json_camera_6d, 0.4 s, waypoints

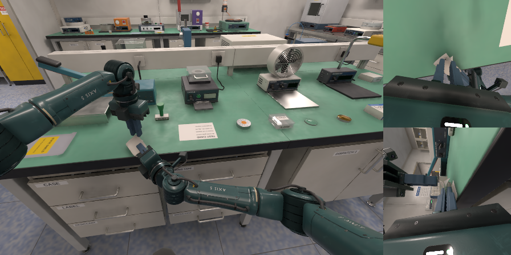R -173 70 572, -62 -43 66, 27 67 69, 2. L -194 16 582, 2 80 60, 96 16 -24, 14. Head -8 37. Camera 1269, 0 -80 -60
{"right": {"position": [-0.173, 0.070, 0.572], "rotation": [0.738, -0.604, 0.301, 0.267, 0.671, 0.692], "gripper": 0.002}, "left": {"position": [-0.194, 0.016, 0.582], "rotation": [0.294, -0.578, 0.761, 0.956, 0.164, -0.244], "gripper": 0.014}, "head": [-0.142, 0.645]}

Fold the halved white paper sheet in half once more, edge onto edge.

{"right": {"position": [-0.174, 0.072, 0.572], "rotation": [0.738, -0.604, 0.300, 0.267, 0.670, 0.692], "gripper": 0.001}, "left": {"position": [-0.213, 0.027, 0.584], "rotation": [-0.466, -0.522, 0.714, 0.885, -0.292, 0.363], "gripper": 0.014}, "head": [-0.142, 0.645]}
